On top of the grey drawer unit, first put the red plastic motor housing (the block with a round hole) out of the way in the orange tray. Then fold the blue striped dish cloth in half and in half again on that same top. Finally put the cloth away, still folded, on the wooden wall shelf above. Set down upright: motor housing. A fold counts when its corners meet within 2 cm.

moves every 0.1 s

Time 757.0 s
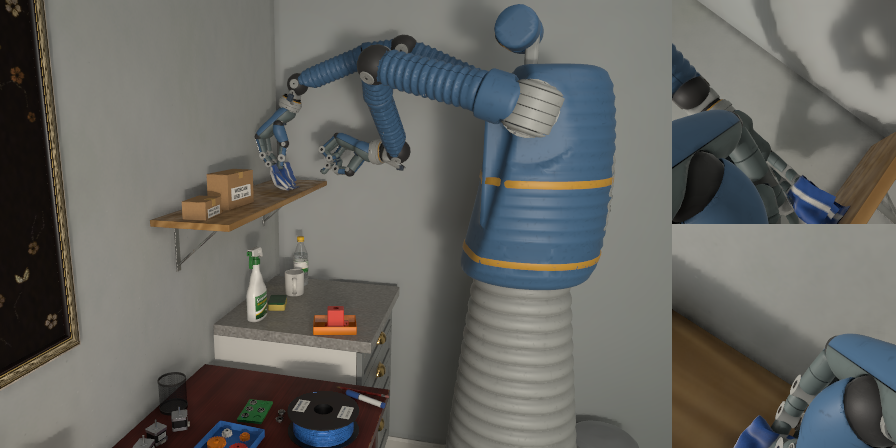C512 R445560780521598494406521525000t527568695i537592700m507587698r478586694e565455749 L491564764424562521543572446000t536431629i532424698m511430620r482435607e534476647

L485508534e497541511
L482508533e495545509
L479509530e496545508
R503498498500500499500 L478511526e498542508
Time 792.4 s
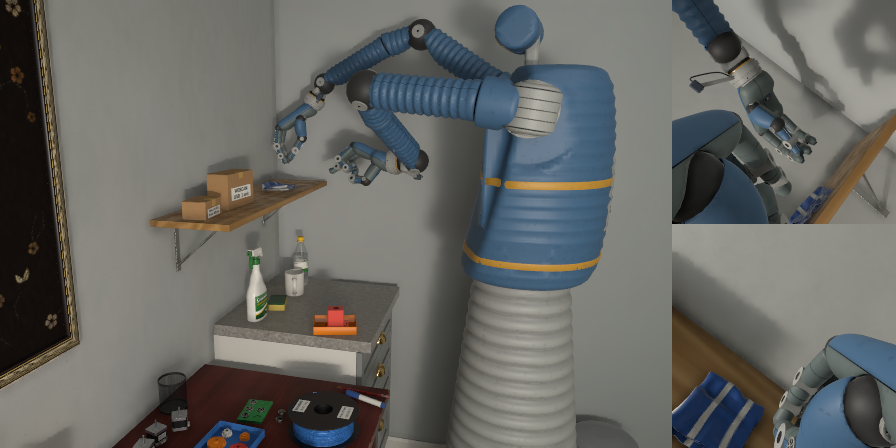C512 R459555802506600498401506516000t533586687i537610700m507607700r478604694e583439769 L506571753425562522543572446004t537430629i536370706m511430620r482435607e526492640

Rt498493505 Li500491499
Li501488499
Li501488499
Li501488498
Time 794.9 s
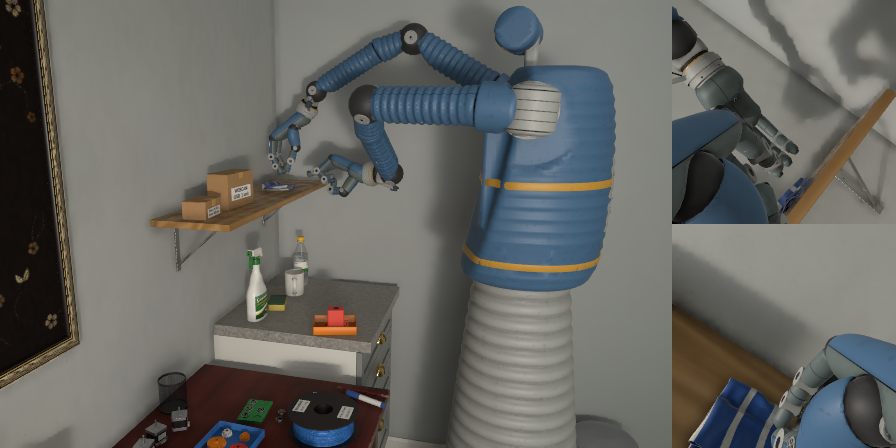C512 R454564791510599495404511525003t532580691i537610700m507608700r478604694e575444758 L486584766425562522543572446022t537430629i537334699m511430620r482435607e528502644

R500509491 L481510507
R501510492 L482511508
R502510493 L485510507e503519504
R502509494 L487508507e503519505
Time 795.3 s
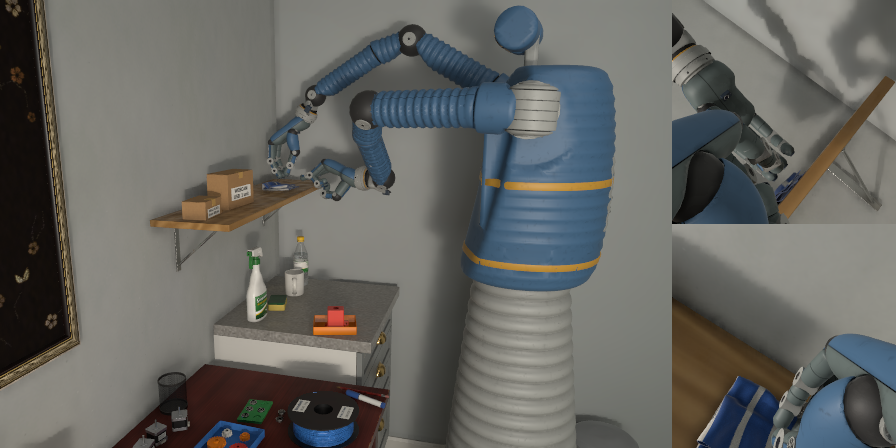C512 R454568789510599495404511525003t532580691i537610700m507608700r478604694e573446757 L479589769425562522544572446022t537430629i537334699m511430620r482435607e528506646

R502507495 L490505505
R502505496 L492504503
hold
hold
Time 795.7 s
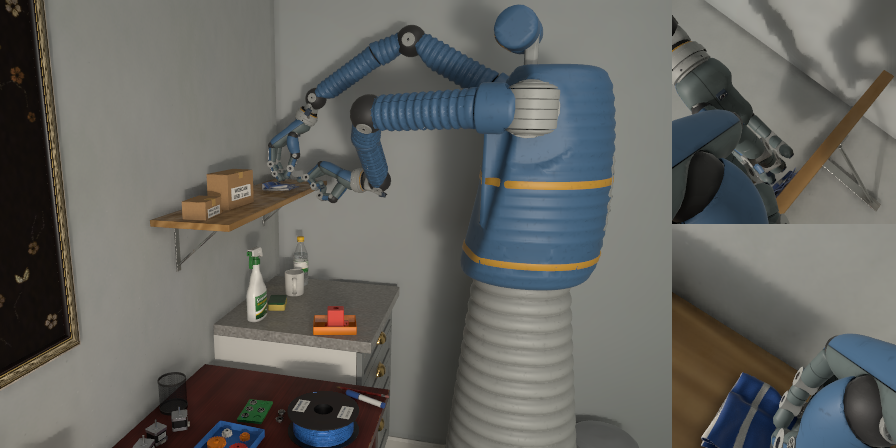C512 R454570789510599495404511525003t532580691i537610700m507608700r478604694e573446757 L476590771425562522543572446022t537430629i537334699m511430620r482435607e529508647

L500498498
hold
hold
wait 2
R501499498 L501499498
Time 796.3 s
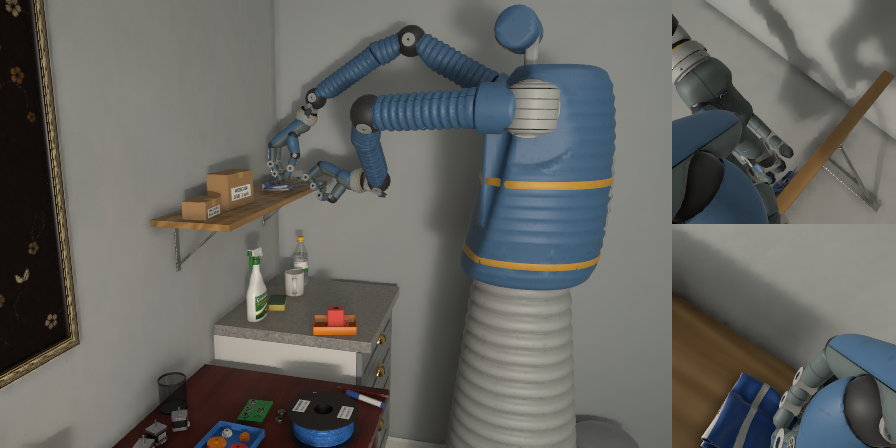C512 R454570788510599495404511525003t532580691i537610700m507608700r478604694e573446757 L476590771425562522543572446022t537430629i537334699m511430620r482435607e529509646

R502501497 L501501498
R502502497 L501504498
R502503497 L501505498
R502503498 L501506498
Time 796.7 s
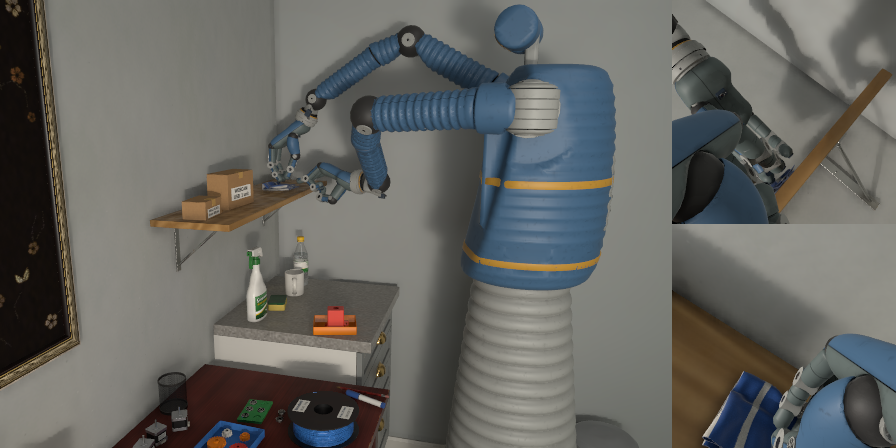C512 R454571788510599495404511525003t532580691i537610700m507608700r478604694e572447757 L476592771425562522543572446022t537430629i537334699m511430620r482435607e529510647

R502503498 L501505498
R502503498 L502505498
R502502498 L502503498
R502502498 L502502498
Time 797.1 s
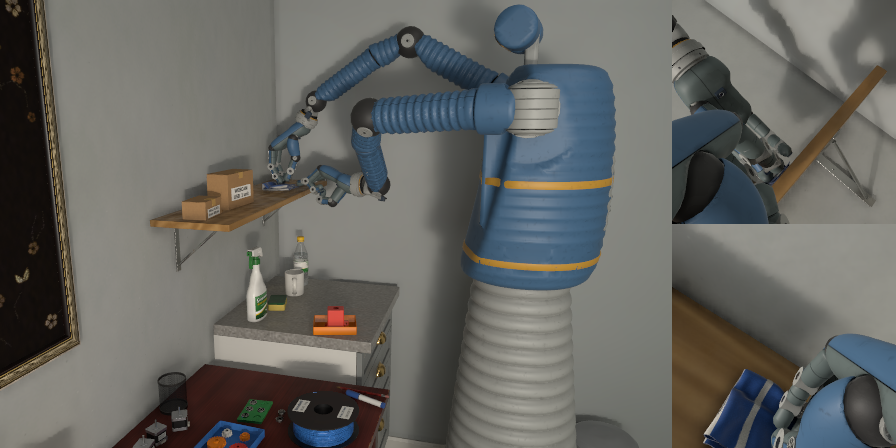C512 R454573788510599495404511525003t532580691i537610700m507608700r478604694e572447757 L476594771425562522543572446022t537430629i537334699m511430620r482435607e529511647

R501501498 L501501498
R501500497 L501501498
hold
L502500498
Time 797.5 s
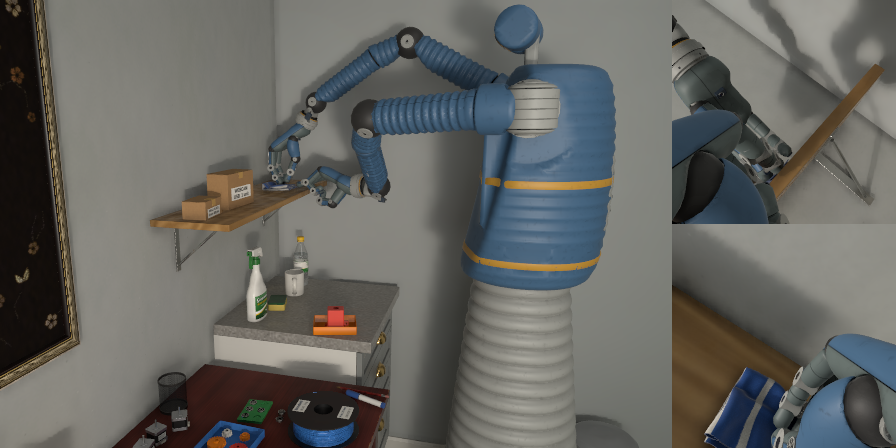C512 R454574788510599495404511525003t532580691i537610700m507608700r478604694e572448757 L476595771425562522543572446022t537430629i537334699m511430620r482435607e529512647

L502500498
hold
L501500499
hold
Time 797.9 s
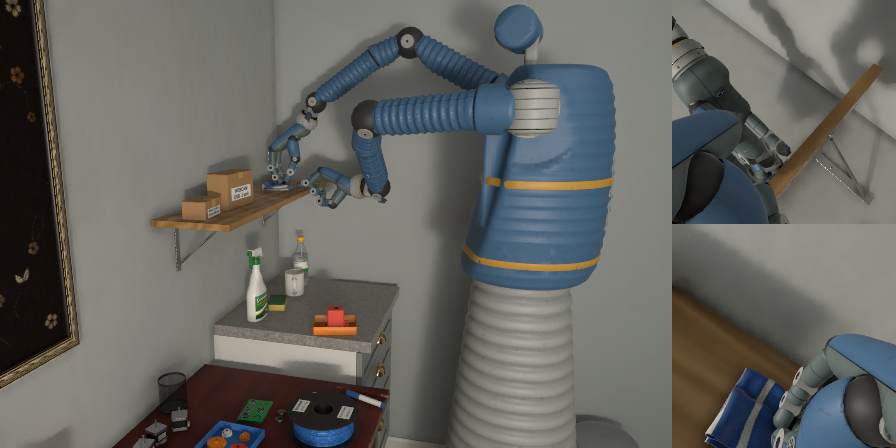C512 R454574788510599495404511525003t532580691i537610700m507608700r478604694e572448757 L476596771425562522543572446022t537430629i537334699m511430620r482435607e530512647

hold
Li500498499
Li500497499
Li500496499
Li500495498
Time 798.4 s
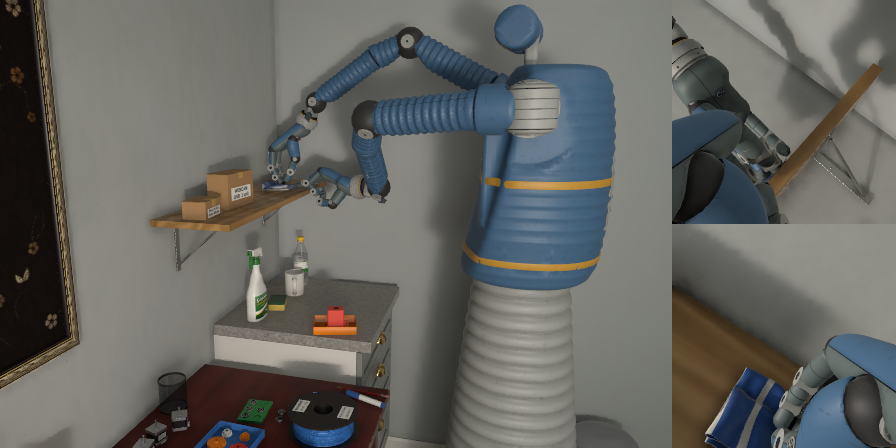C512 R454574788510599495404511525003t532580691i537610700m507608700r478604694e572448757 L476596771425562523543572446023t537430629i537332698m511430620r482435607e530512648

Li500499499
Li500501500
R502499499 Li500498500
R502498498 Li501495498
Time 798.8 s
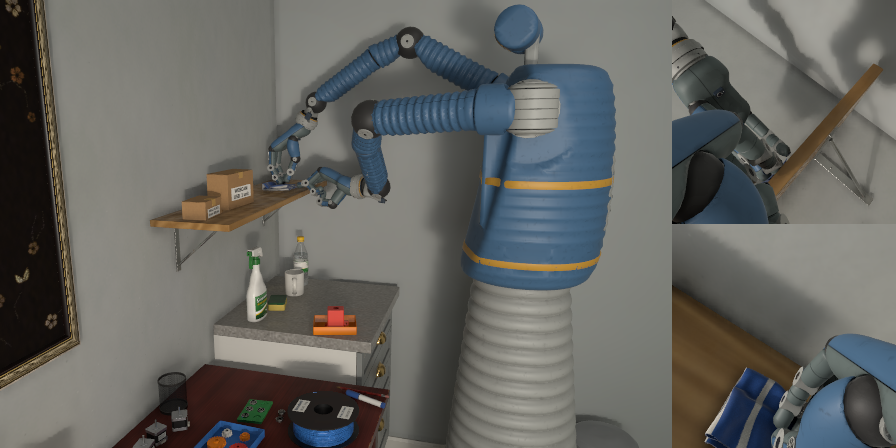C512 R454574788510599495404511525003t532580691i537610700m507608700r478604694e572448757 L476596771425562523543572446022t537430629i537335699m511430620r482435607e530512648

hold
Li500499500
Li500505502
Li500505502
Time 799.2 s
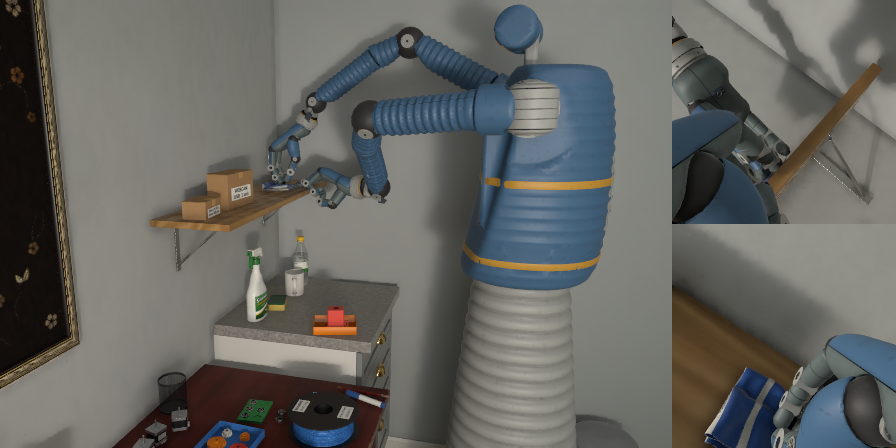C512 R454574788510599495404511525003t532580691i537610700m507608700r478604694e572448757 L476596771425562522543572446023t537430629i537332698m511430620r482435607e530512648

Li500501500
Li499501500
R501499499 L501498498i499503501
R501501499 Li499505502
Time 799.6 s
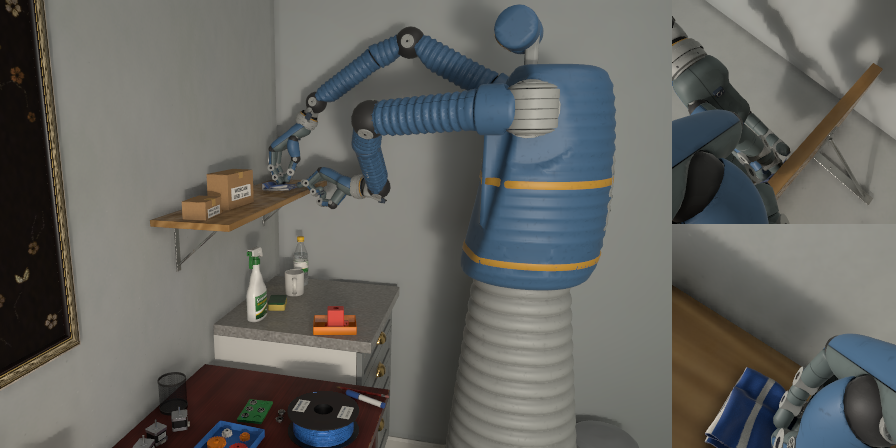C512 R454574788510599495404511525003t532580691i537610700m507608700r478604694e572448757 L476596771425562522543572446022t537430629i537334699m511430620r482435607e530512648

hold
R502501498 Li501502501
Li501499500
R502499497 Li502496499
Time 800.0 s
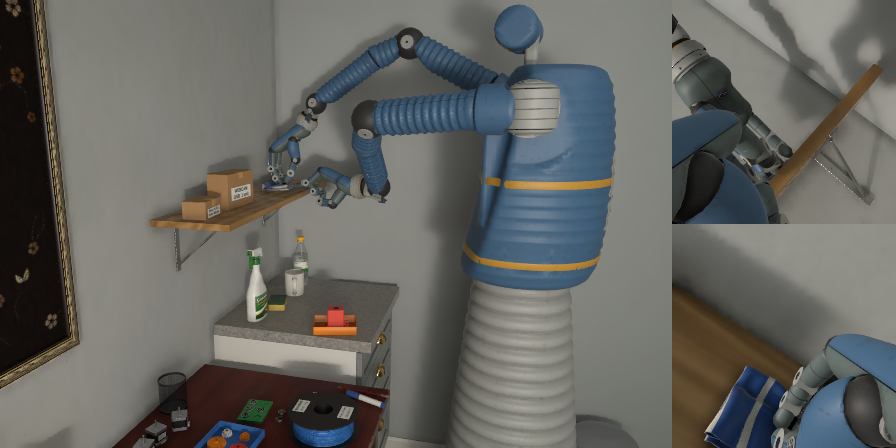C512 R455575788510599495404511525003t532580691i537610700m507608700r478604694e571448757 L476596771425562523543572446021t537430629i537336699m511430620r482435607e530512647

R503498497 Li502494498
R504498497 Li502493498
R505498497 Li500498499
Li499502501
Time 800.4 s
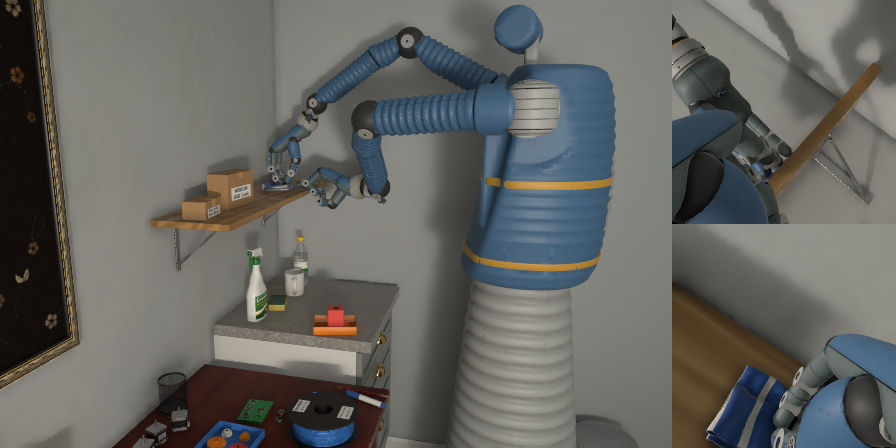C512 R455575788510599495404511525003t532580691i537610700m507608700r478604694e572448757 L476596771425562522543572446024t537430629i539330697m511430620r482435607e530512648

R504498497 Li498502501
Li499500500
hold
hold
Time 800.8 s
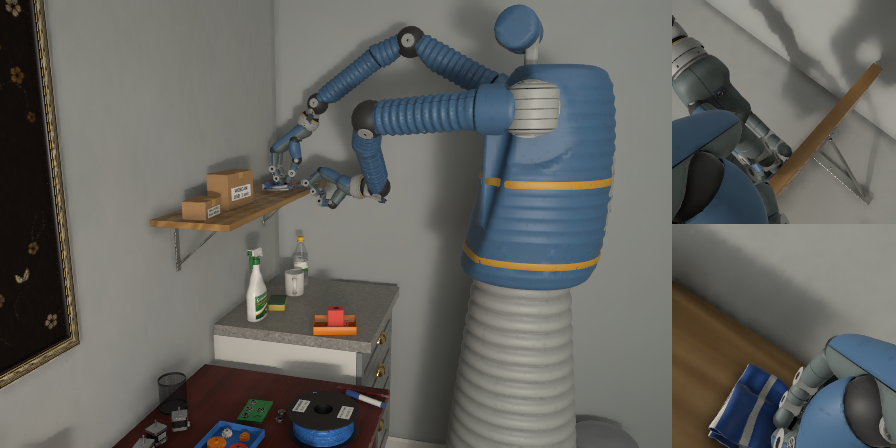C512 R456575788510599495404511525003t532580691i537610700m507608700r478604694e572447757 L476596771425562522543572446023t537430629i537333698m511430620r482435607e530512648

R500498499
R499498499
R498498500
hold
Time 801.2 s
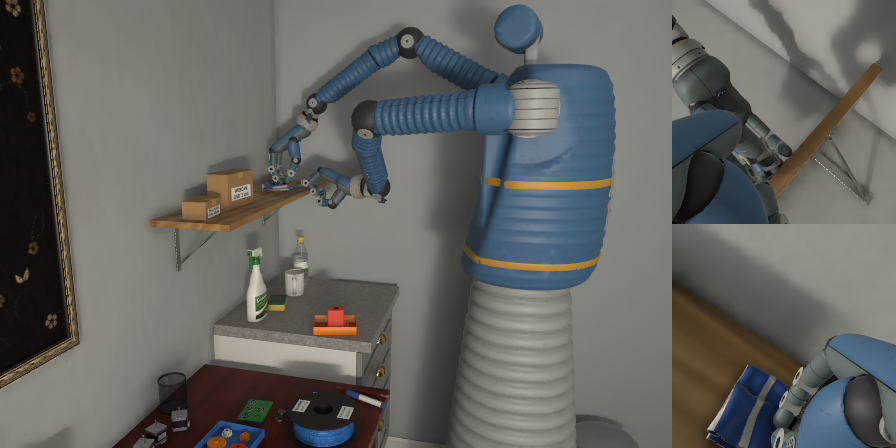C512 R455575788510599495404511525003t532580691i537610700m507607700r478604694e572448757 L476596771425562522543572446023t537430629i537332698m511430620r482435607e530512648

R500499499
hold
R501499498
R502499497
R503499497
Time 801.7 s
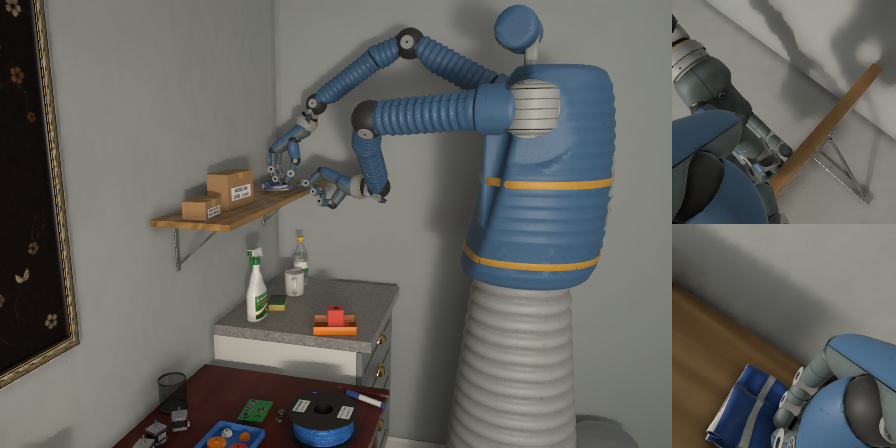C512 R455575788510599495404511525003t532580691i537610700m507607700r478604694e571448757 L476596771425562522543572446023t537430629i537332698m511430620r482435607e530512648

hold
R504498497
R504498497
R504498497
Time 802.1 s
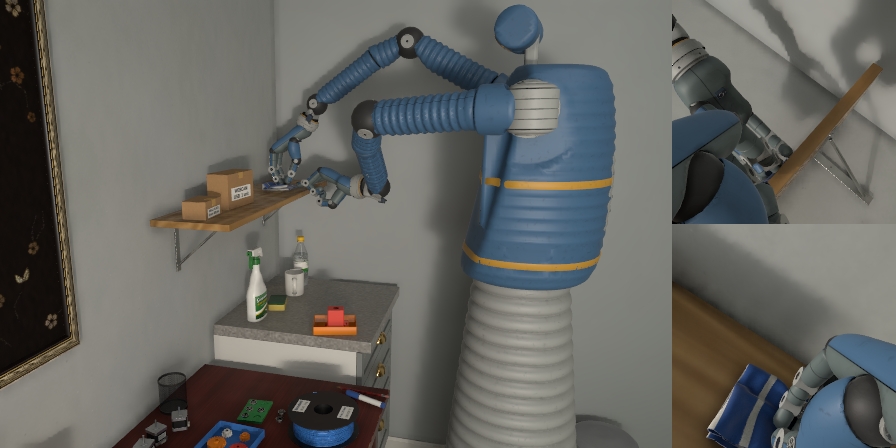C512 R455576788510599495404511525003t532580691i537610700m507607700r478604694e572448757 L476596771425562522543572446023t537430629i537332698m511430620r482435607e530512648

R504498497
hold
R503499498
hold
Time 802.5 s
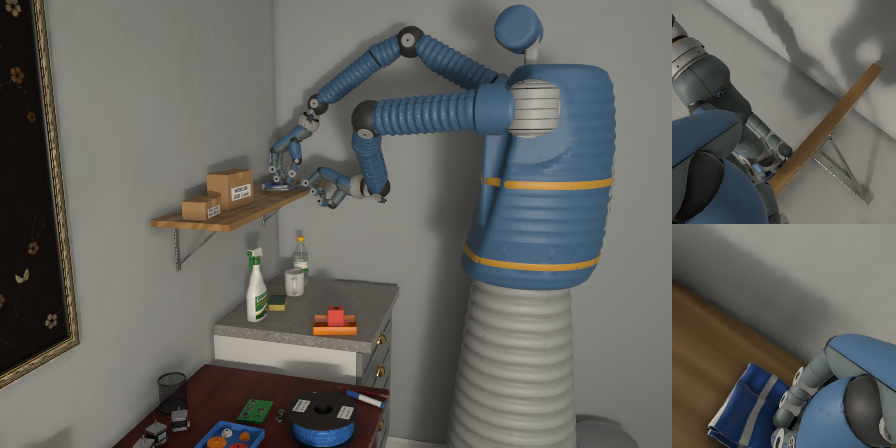C512 R456576788510599495404511525003t532580691i537610700m507607700r478604694e572447757 L476596771425562522543572446023t537430629i537332698m511430620r482435607e530512648

hold
R502498498
hold
R503498498
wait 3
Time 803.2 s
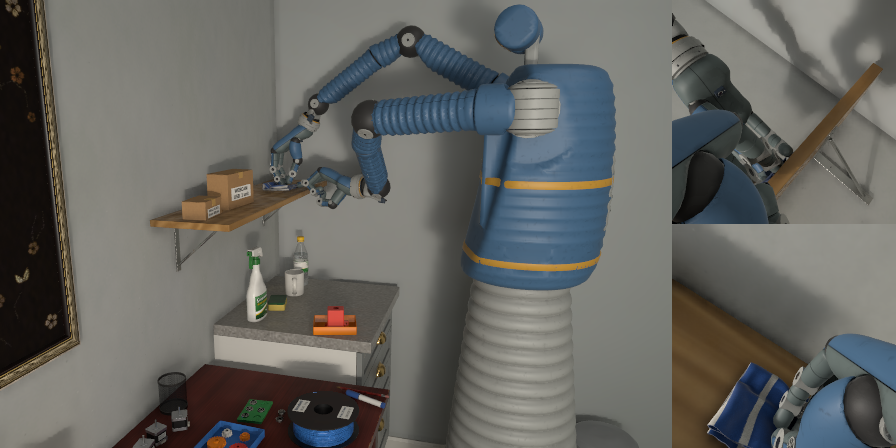C512 R456576788510599495404511525003t532580691i537610700m507607700r478604694e572447757 L476596771425562522543572446023t537430629i537332698m511430620r482435607e530512648

R502498498
R502497498
R503497498
R503498497
R504498497
hold
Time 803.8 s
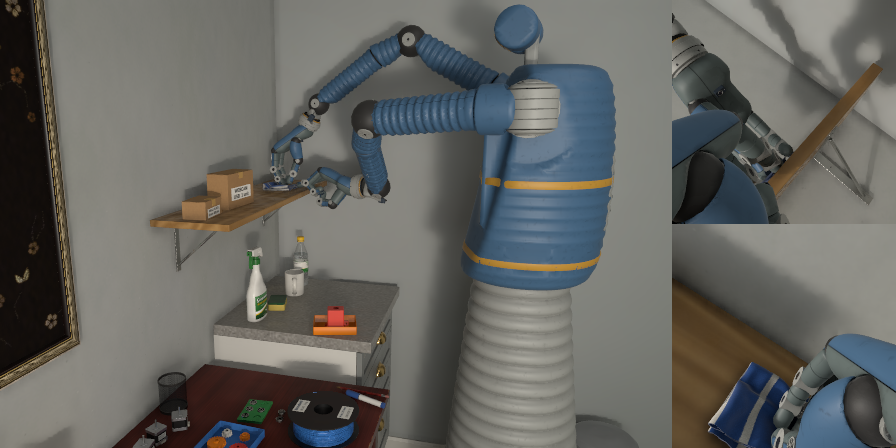C512 R457576788510599495404511525003t532580691i537610700m507607700r478604694e573446757 L476596771425562522543572446023t537430629i537332698m511430620r482435607e530512648

R503498498
R503498498
R503498498
hold
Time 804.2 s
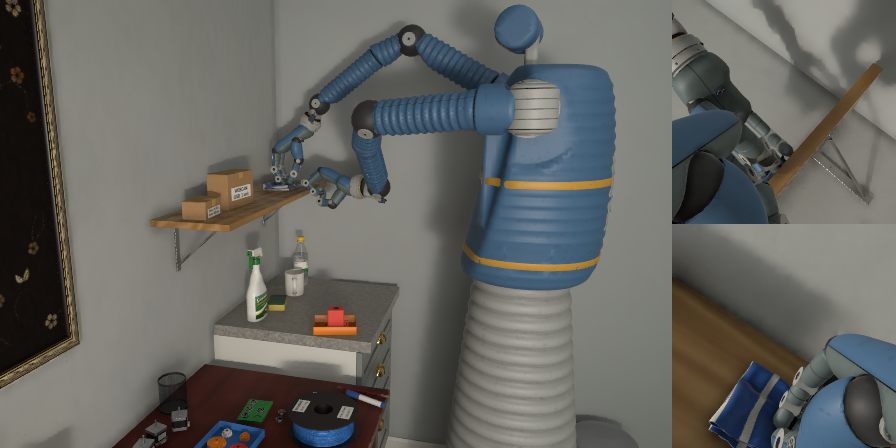C512 R458576787510599495404511525003t532580691i537610700m507607700r478604694e573446757 L476596771425562522543572446023t537430629i537332698m511430620r482435607e530512648

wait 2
R502497498
R502496497
R502494497
R502491498
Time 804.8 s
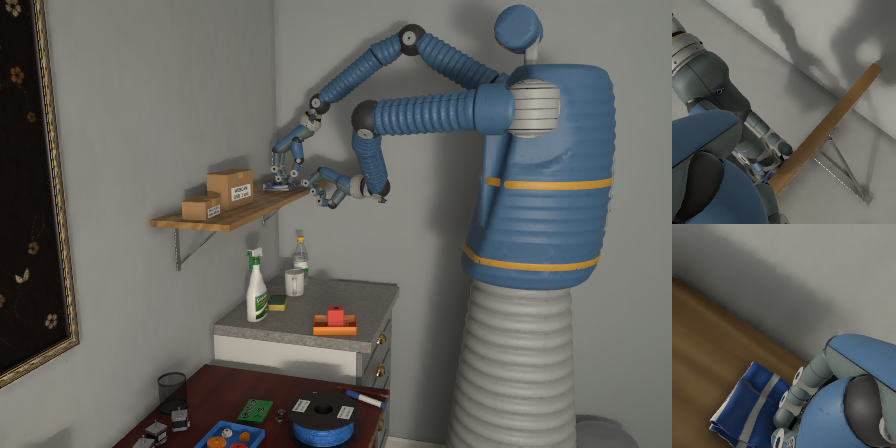C512 R458575787510599495404511525003t532580691i537610700m507607700r478604694e573445757 L476596771425562522543572446023t537430629i537332698m511430620r482435607e530512648

R500487499
R498483499
R496484500
R503501498
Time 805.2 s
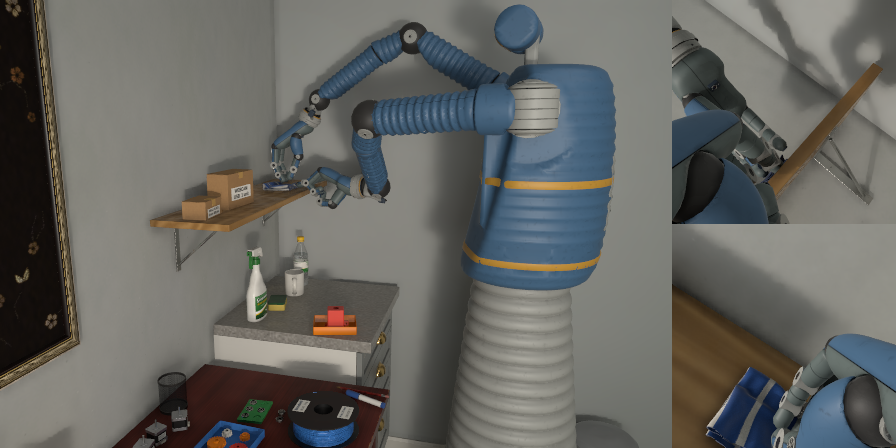C512 R457571787510599495404511525003t532580691i537610700m507607700r478604694e574444757 L476596771425562522543572446023t537430629i537332698m511430620r482435607e530512648

L501498498
hold
hold
R501497498
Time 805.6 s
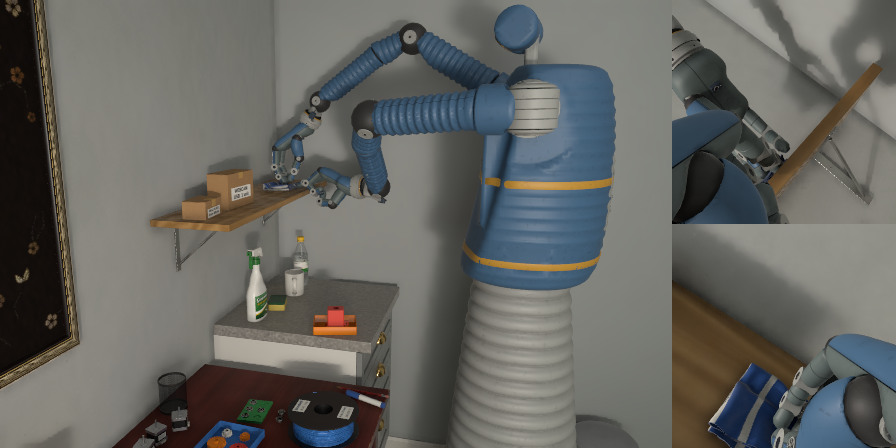C512 R458573787510599495404511525003t532580691i537610700m507607700r478604694e574444757 L476596771425562522543572446023t537430629i537332698m511430620r482435607e530512647

hold
R501496497
R499493498
R497489499
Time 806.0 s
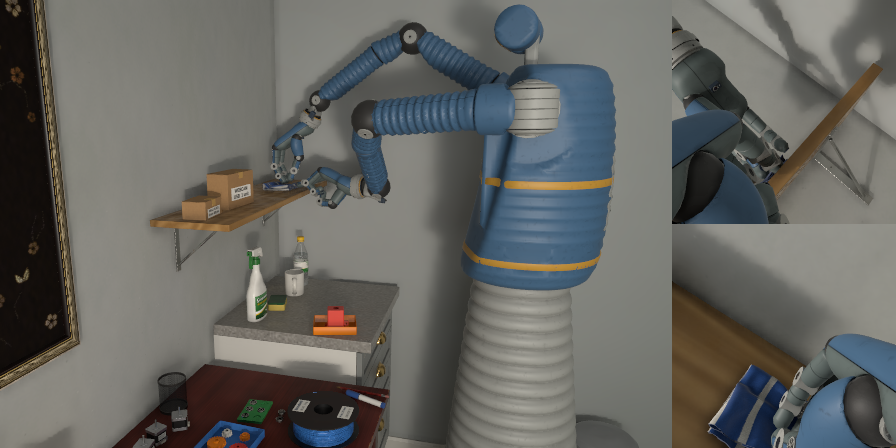C512 R458572787510599495404511525003t532580691i537610700m507607700r478604694e574444757 L476596771425562522543572446023t537430629i537332698m511430620r482435607e530512647

R495487500
R493488501
R492490501
R490493501
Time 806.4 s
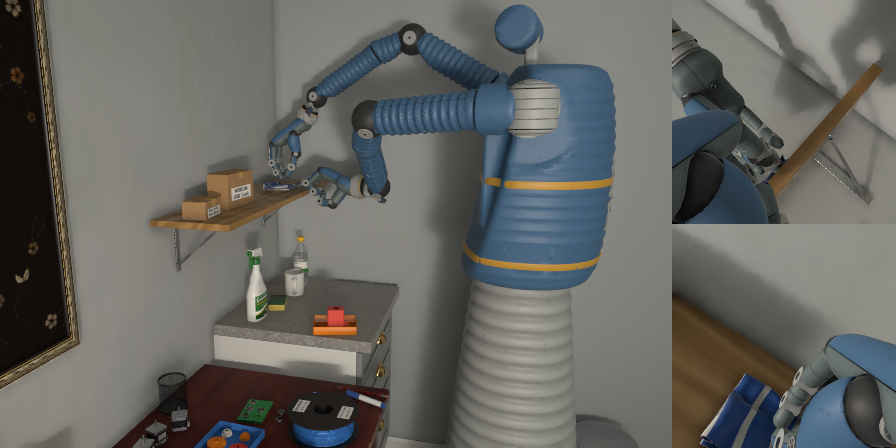C512 R455569788511599495404511525003t532580691i537610700m507607700r478604694e573445757 L476596771425562522543572446023t537430629i537332698m511430620r482435607e530512647

R488495501
R486496500
R486498499
R486498498
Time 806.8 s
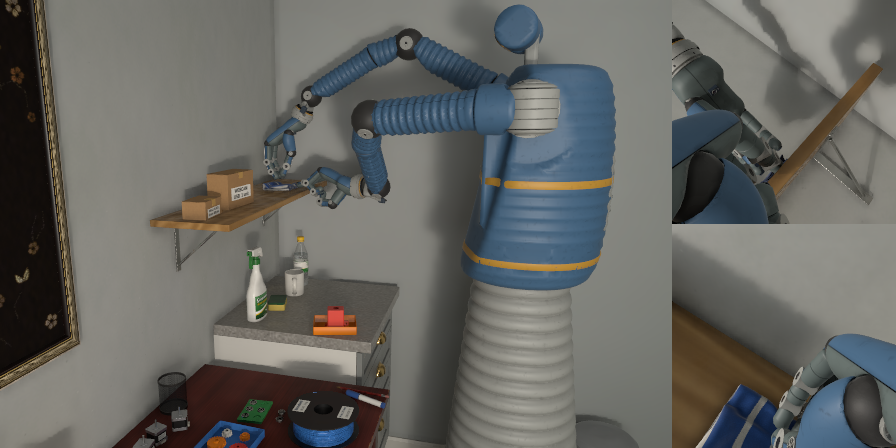C512 R450568789511599495404512525003t532580691i537610700m507607700r478604694e571449757 L476596771425562522543572446023t537430629i537332698m511430620r482435607e530512647

R487497499
R490497499
R494497499
hold
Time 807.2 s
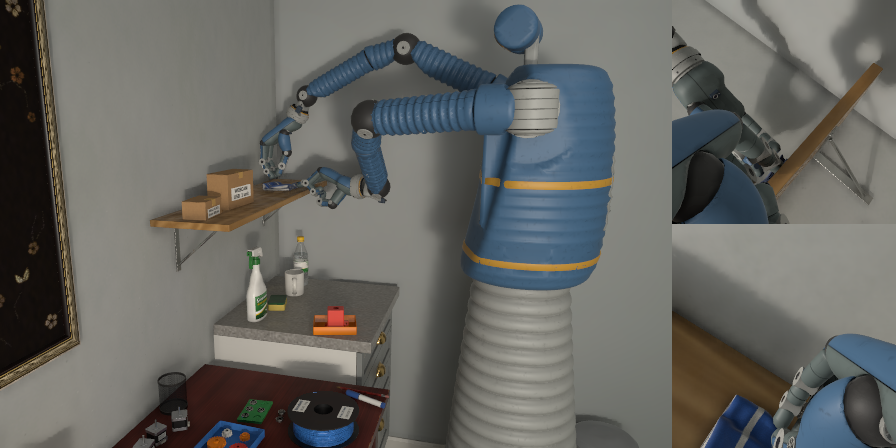C512 R446568789511599495404512525003t532580691i537610700m507607700r478604694e568453757 L476596771425562522543572446023t537430629i537332698m511430620r482435607e530512647

R500498498
hold
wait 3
R502501498
R502503498
